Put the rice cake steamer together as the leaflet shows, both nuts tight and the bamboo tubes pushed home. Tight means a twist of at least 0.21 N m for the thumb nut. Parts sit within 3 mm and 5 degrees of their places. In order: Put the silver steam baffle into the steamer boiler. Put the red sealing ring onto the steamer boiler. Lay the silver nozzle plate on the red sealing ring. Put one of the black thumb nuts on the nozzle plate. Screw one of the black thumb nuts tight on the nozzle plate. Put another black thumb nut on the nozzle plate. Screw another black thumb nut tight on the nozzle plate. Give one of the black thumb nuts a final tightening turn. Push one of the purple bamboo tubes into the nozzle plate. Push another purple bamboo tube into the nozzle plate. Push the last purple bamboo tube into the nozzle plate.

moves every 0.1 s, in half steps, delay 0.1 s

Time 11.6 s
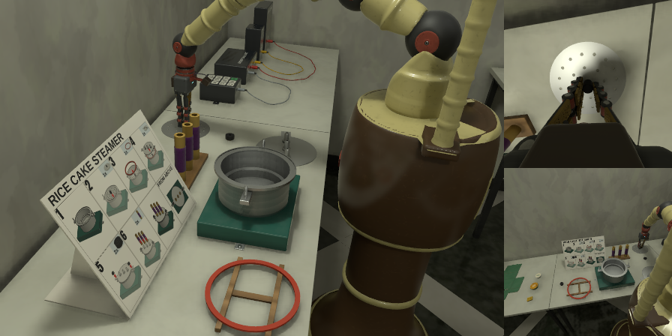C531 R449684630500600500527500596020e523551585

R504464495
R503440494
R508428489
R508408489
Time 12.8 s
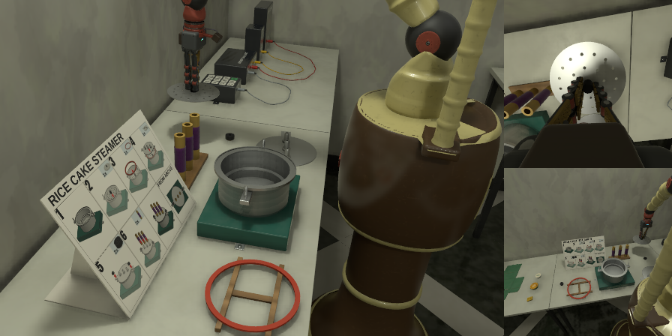C531 R460639615499600501527500596020e537508572

R544438435
R543458424
R543474415
R545488407
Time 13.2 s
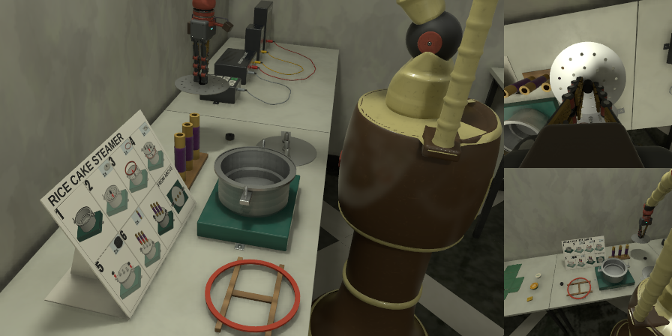C531 R467631603499600500527500596020e544498565

R544494405
R547496402
R547498402
R548496403
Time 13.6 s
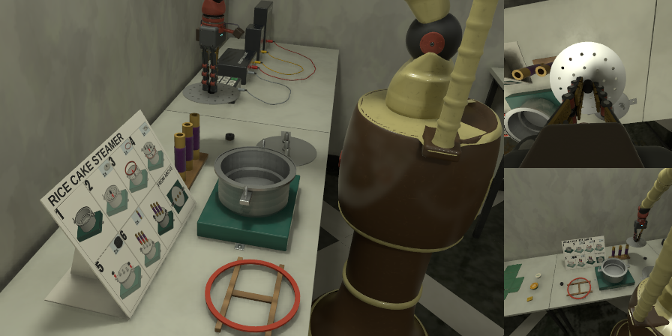C531 R476630583500600501527499596020e550491555

R548498408
R549496410
R547496411
R549494410
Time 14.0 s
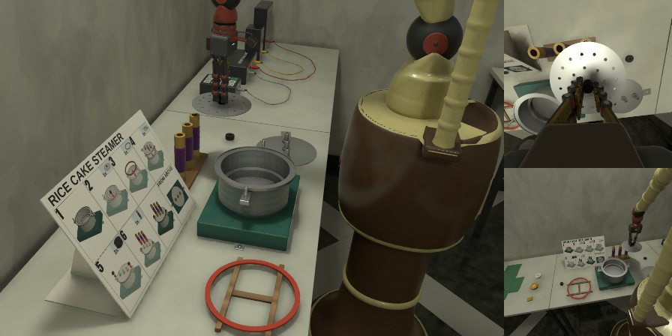C531 R485630564500600501527499596020e556485545

R551494409
R552496408
R551496409
R549498410
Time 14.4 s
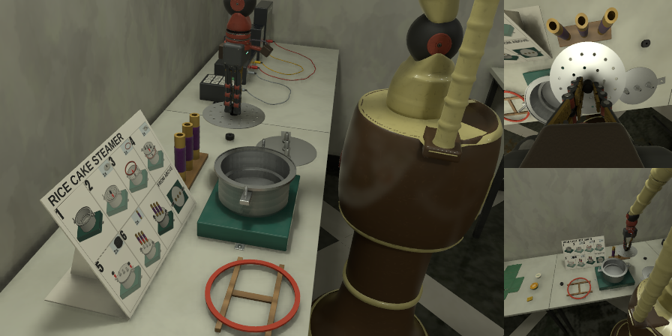C531 R495630545500600501527499596020e562480536

R545500412
R542510414e498496462
R537524418
R532536428
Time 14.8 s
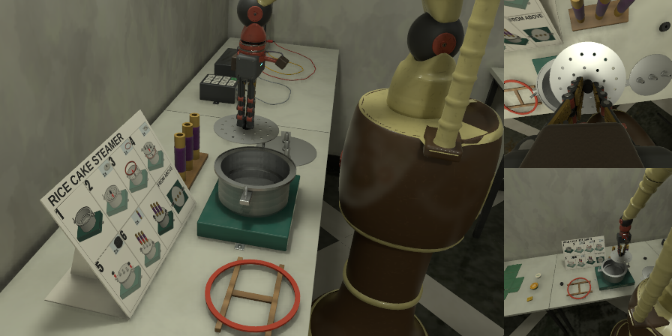C531 R504632524500600501527499596020e566478526

R529542436
R523534446
R524526455
R519516467
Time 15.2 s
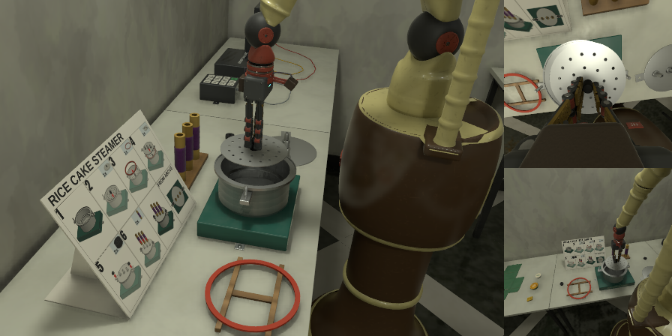C531 R508640514500600501527499596020e563480521

R514510476
R508504489
hold
hold
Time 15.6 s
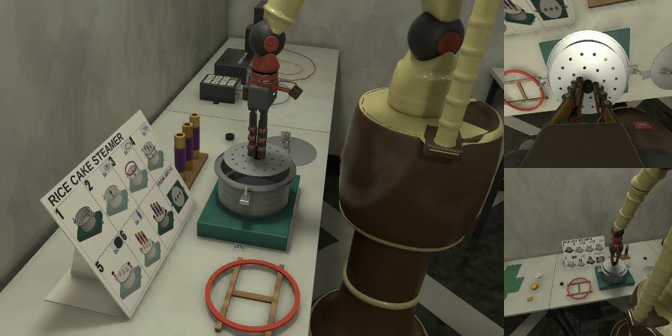C531 R511643509500600500527500596020e562482518

hold
R503496501
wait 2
R504498503
hold
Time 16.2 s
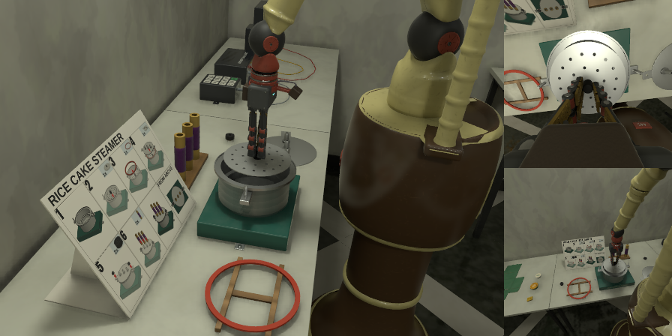C531 R510643509500600500527500596020e562482518

hold
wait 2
R501500502
R499504503
R500508504
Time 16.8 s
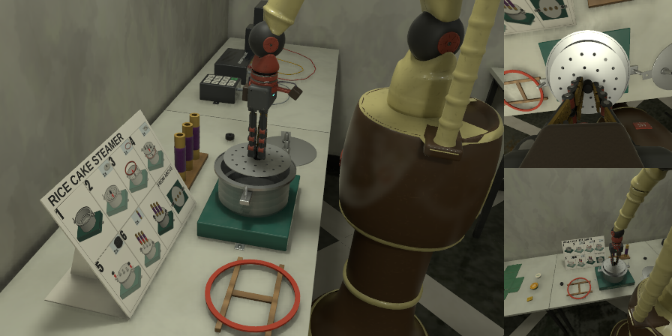C531 R511643510500600500527500596020e562482518

R502506504
R502506504
R504506503
R505508504
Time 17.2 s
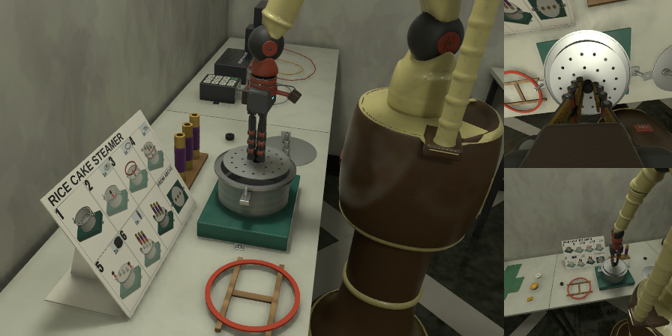C531 R510646510500600500527500596020e560483518

R504508503
R502508504
R503508501
R504508503
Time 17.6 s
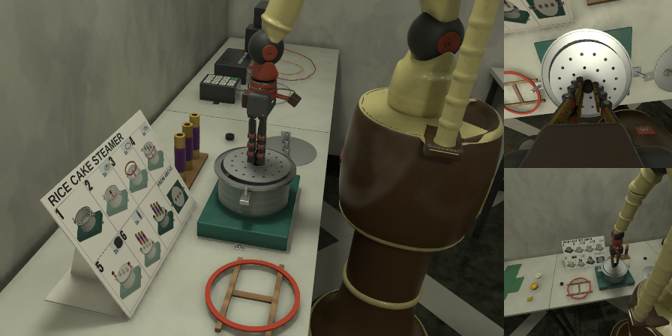C531 R510648510500600500527500596020e558485518

R503508501
R503508501
R503496501
hold
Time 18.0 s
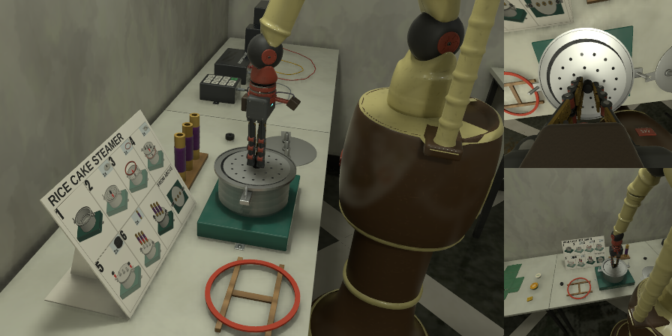C531 R510650510501600501527499596020e556486518

hold
hold
hold
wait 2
R500494500
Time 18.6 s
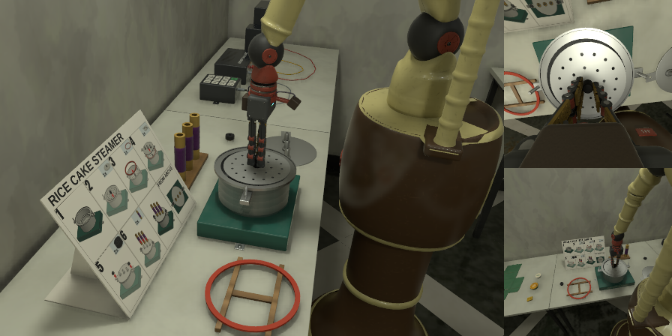C531 R511650510500600500527500596020e557486518

R497494499
R496494497
hold
R502498499
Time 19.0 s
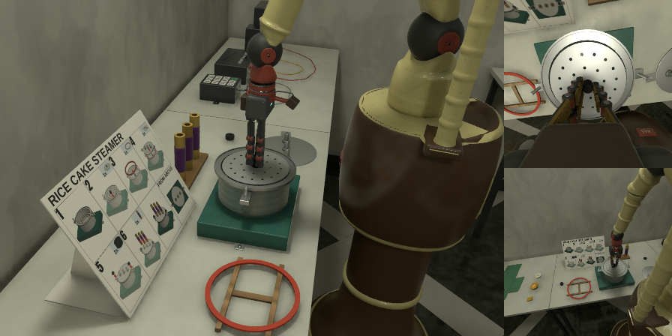C531 R510649510500600500527500596020e557486518

R503504501
R503506501
R501506502
R501504502
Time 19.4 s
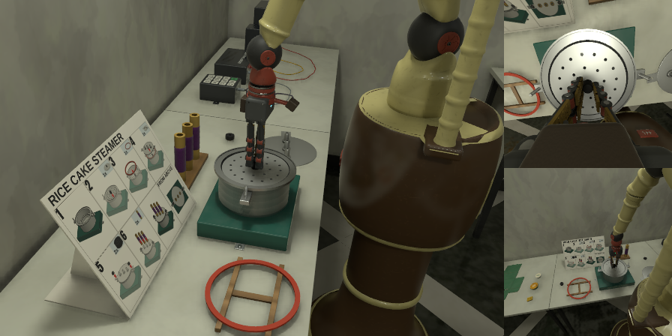C531 R510651510500600500527500596020e556487518

R503506501
R503508501
R503508501
R501508502
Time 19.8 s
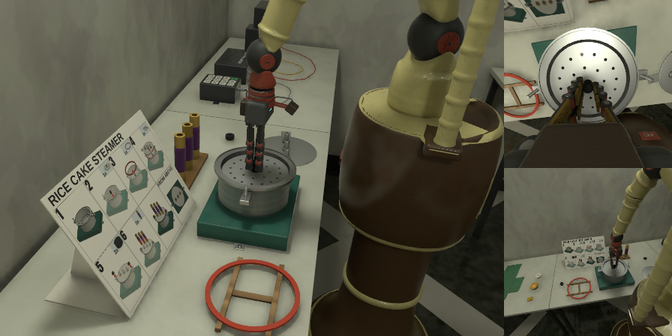C531 R510653510500600500527500596020e554488517

R503506501
R503508501
R504508500
R503508501
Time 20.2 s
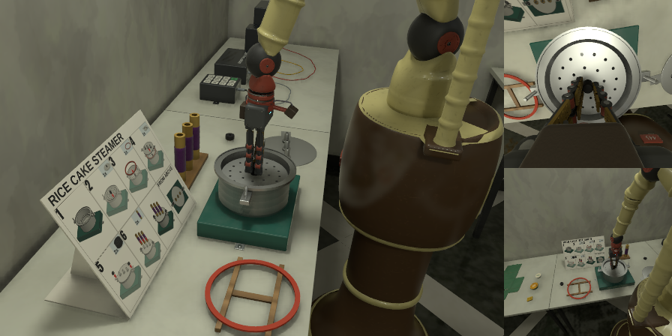C531 R509655510500600500527500596020e553490517

R503506501
R503506501
R503508501
R503508501
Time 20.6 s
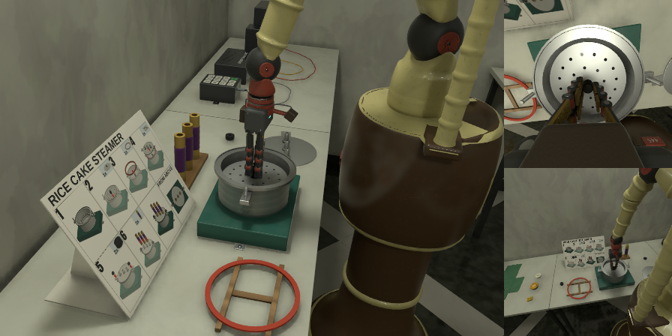C531 R510658509500600500527500596020e551492516

R501508502
R502508504
R504508503
R504506503
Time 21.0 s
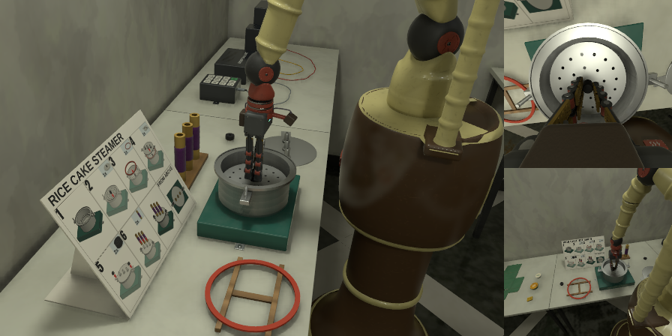C531 R510660510500600500527500596020e549493516

R503504501
R501502502
R501502502
R501502502
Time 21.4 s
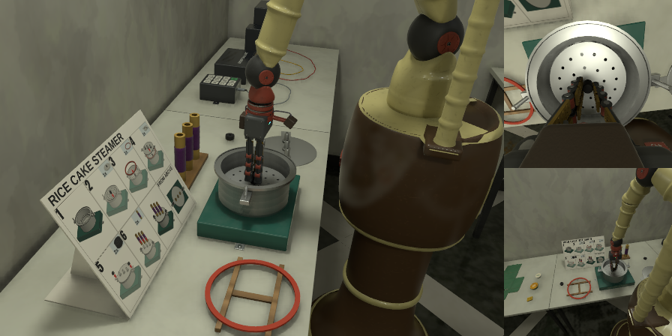C531 R509662510500600500527500596020e548495516

R503504501
R503504501
R503504501
hold
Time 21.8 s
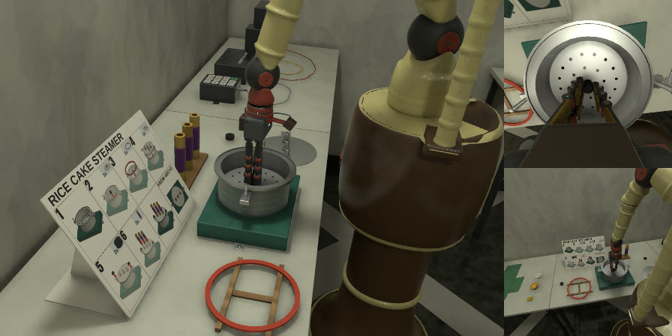C531 R509663510500600500527500596020e547496516

R503496501500500500500
R504496503
hold
hold
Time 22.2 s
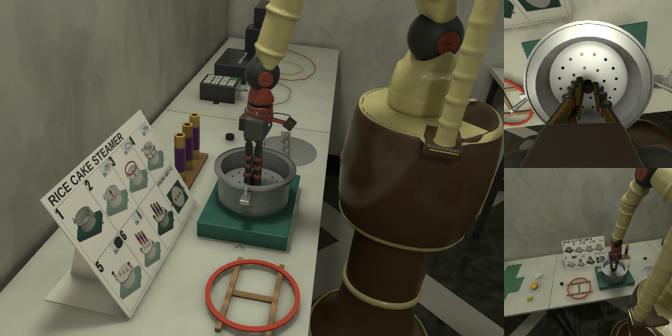C531 R509663510500600500527500596020e547496516

hold
hold
R503496501502500499516
hold
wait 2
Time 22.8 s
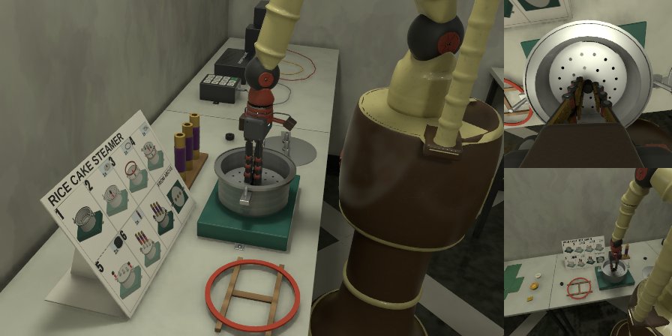C531 R509663510500600500527500596020e547496516

hold
hold
R501498502
hold
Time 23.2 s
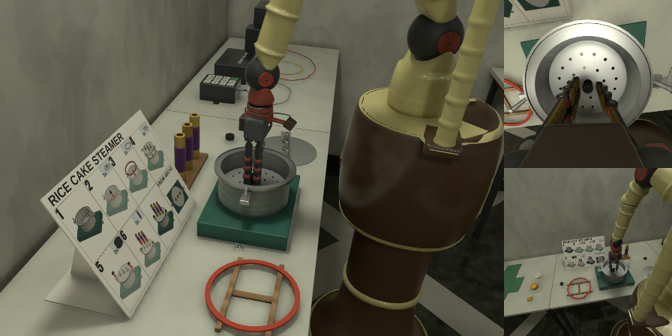C531 R509663510500600500527500596036e547496516

hold
hold
R504480503
R504464503
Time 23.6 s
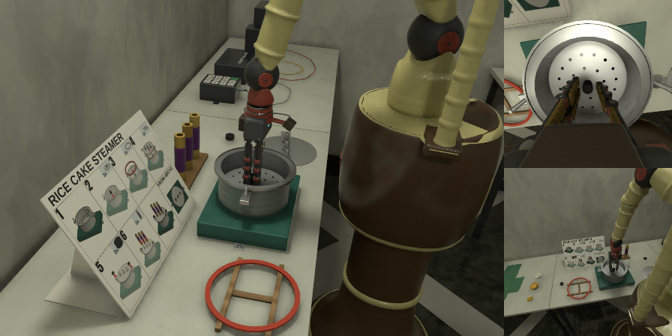C531 R509662510500600500527499596036e547495516

R503444501
R502432499
R502416495
R507412487
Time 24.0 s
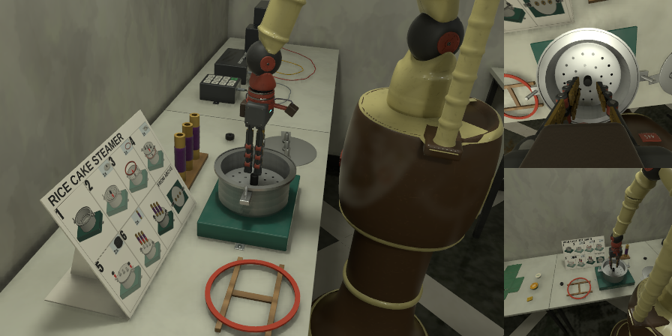C531 R510652510500600500527500596036e554489517

R507426462
R510452438499498498500
R508474414499496498500
R506488399500494500500
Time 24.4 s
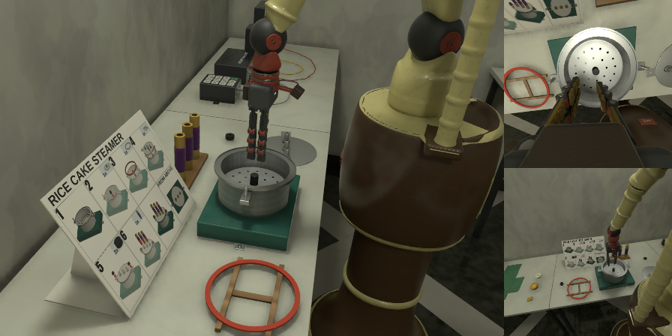C531 R511639501500600500526500597036e564481515

R507494391500494500500
R510496392497494499500
R511494394497496499500
R513496395497496499500
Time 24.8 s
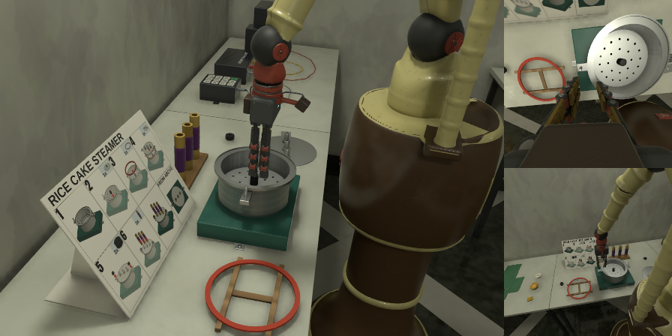C531 R512638476500600501522499598036e566482503

R512504400497494499500
R508514407
R509538429498496501500
R513562452
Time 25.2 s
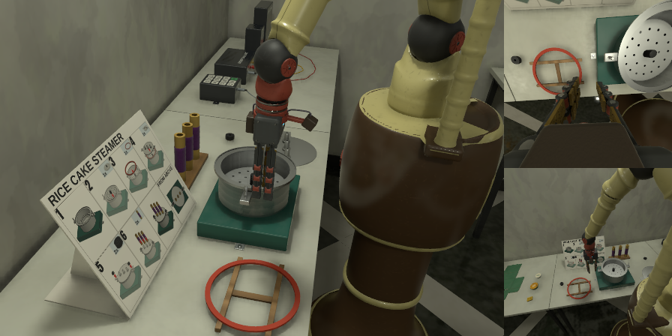C531 R513640459500600501519499598036e565485495

R513588474
R508598486
R506598494
R505586497
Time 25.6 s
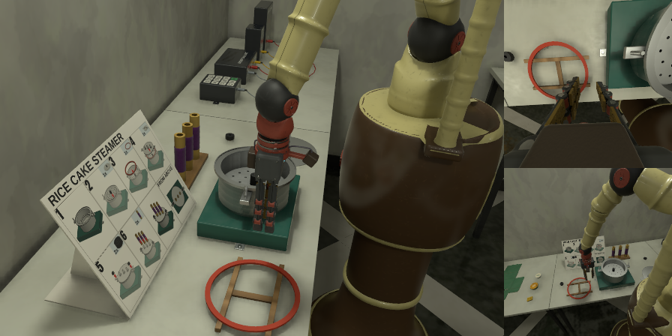C531 R514658453500600501518499598036e558496485

R506572499
R504556500
R505540502
R503528501
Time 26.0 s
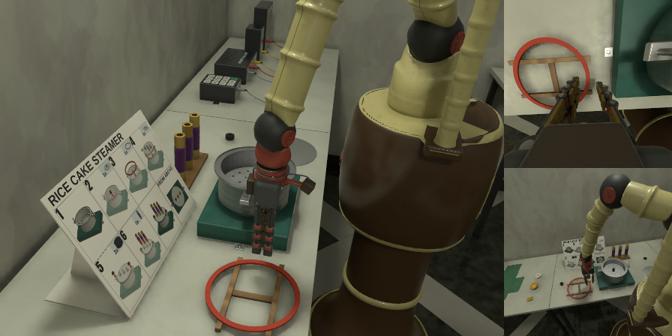C531 R515672453500600501518499598036e551507479

R503514501498500501500
hold
hold
hold
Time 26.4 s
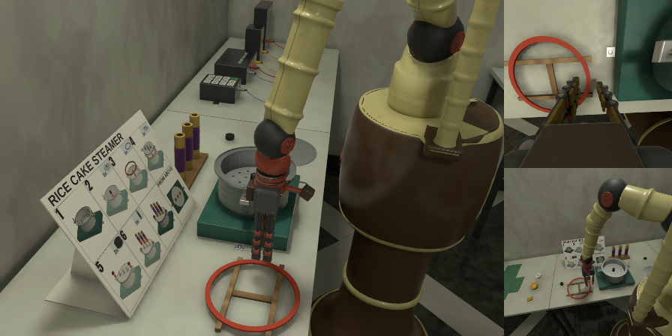C531 R515675453500600500518500598036e550510478

R503504501500500500490
R503512501
R503522501
R501526502
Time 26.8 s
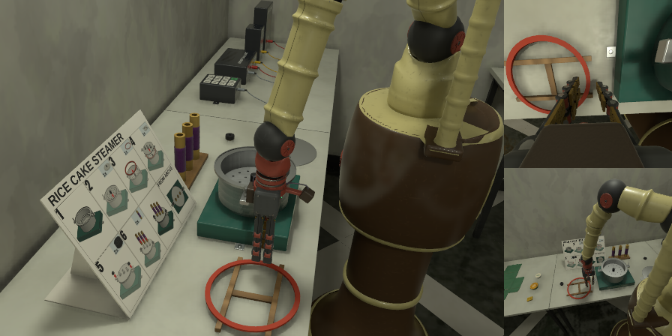C531 R515677453500600500518500598036e549511477

R501526502
R500524504
R502518504
R501512502
